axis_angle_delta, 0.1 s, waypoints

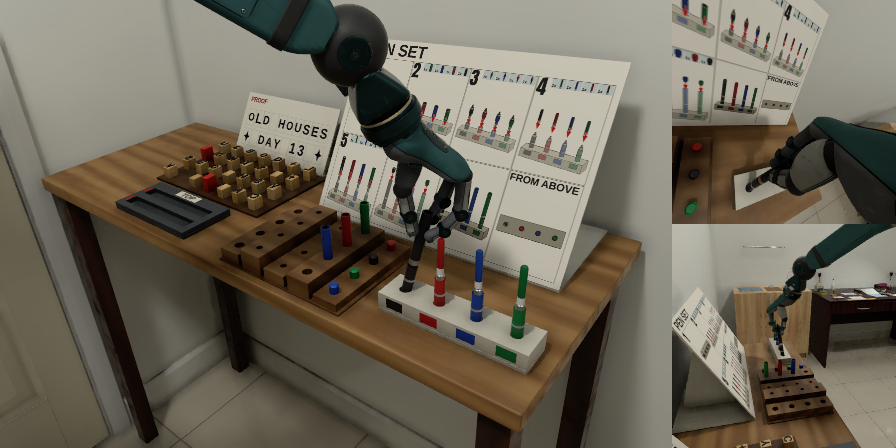R 675 -212 919, -13 12 -98, 89 -43 -17, 2, tips 15 37 124, 24 51 126, 6 56 125. Camera 322 -692 1257, 39 78 -48, 88 -48 -7

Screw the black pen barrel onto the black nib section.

position: -1.4 -0.9 -0.1; rotation: 0.23 -0.52 -0.82 11.9; gripper: 0.0; thumb: 0.1 1.2 -0.4; index: -0.1 -0.2 -0.1; middle: 0.1 -0.6 -0.3
